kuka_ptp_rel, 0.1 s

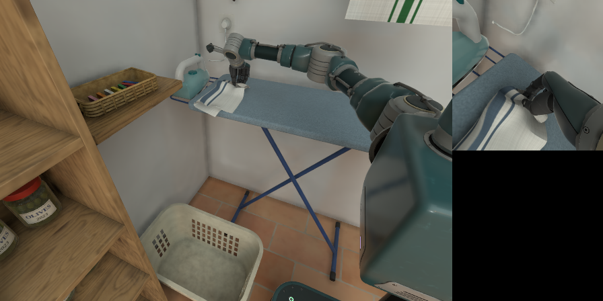R joints 94 61 -93 58 51 -81 86, 608 -603 905, 9 -6 -99, 10 -99 7, 0, tips 15 42 123, 20 57 126, 4 59 125, -13 52 122, -27 53 110. Torso joints 576. Camera 220 311 1320, 33 -70 -63, -91 -42 0

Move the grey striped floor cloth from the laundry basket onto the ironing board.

PTP_REL {A1 0.00, A2 -0.31, A3 0.21, A4 -0.93, A5 0.61, A6 -0.04, A7 -0.80}
GRIP(0.0)
